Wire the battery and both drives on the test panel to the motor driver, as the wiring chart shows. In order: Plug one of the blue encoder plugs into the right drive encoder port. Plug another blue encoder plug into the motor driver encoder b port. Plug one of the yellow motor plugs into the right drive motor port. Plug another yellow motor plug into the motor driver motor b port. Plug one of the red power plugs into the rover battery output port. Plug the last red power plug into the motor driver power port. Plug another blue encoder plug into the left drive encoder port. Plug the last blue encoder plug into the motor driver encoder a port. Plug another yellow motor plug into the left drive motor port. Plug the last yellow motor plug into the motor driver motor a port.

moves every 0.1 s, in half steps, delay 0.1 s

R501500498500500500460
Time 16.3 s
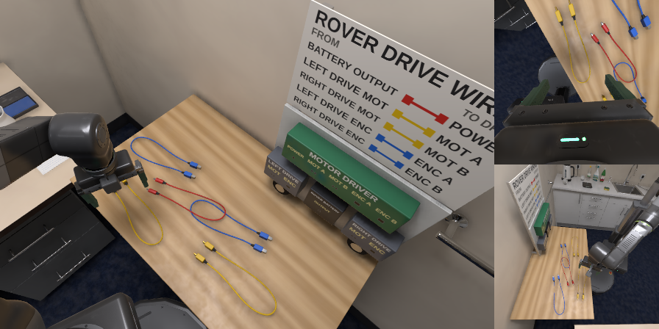C558 R433668334500600500589500546110e419547267

R509498498505508505460
R525494498515520514460
R537490500525532521500
R538490504536542528460
R538488506542548530460
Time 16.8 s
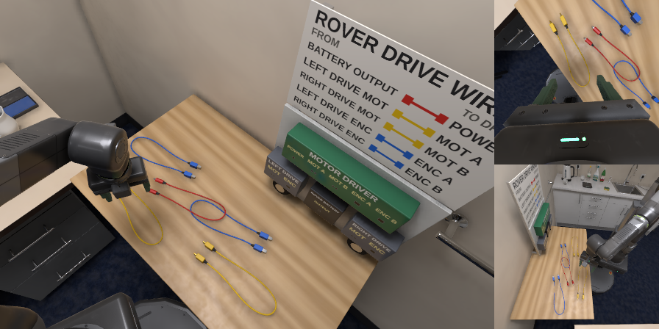C558 R440667334486597519596508526059e422546261

R540486505545550524473
R545486504545552518500
R549486503544556514500
R555484504541560509500
R560484501536562503500
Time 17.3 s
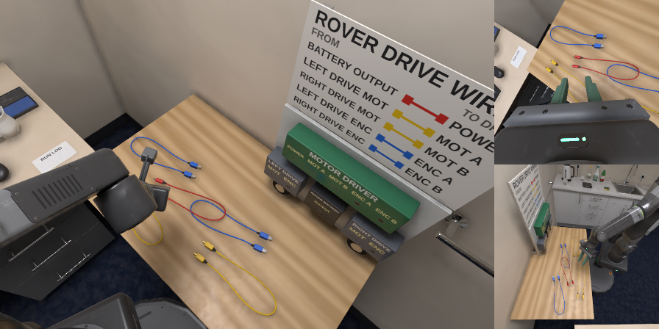C558 R452664335490580559597522487032e423545252

R563486496529558491500
R564488494519552474500
R564486492511544459500
R563488490502540453500
R565488488498546462500
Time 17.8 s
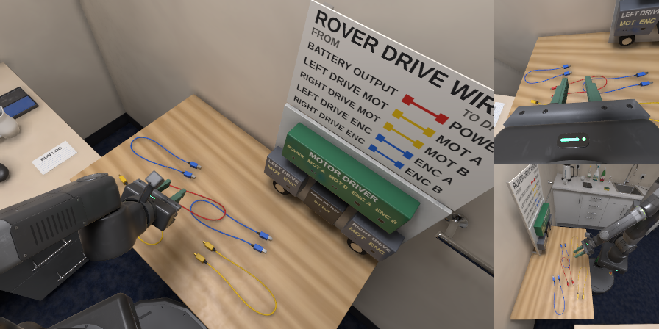C558 R469660334537562569584510447032e421545248

R568488485499560481500
R569488483502556494500
R564490484501538498500
R548490490500518500500
R522494495502506501500
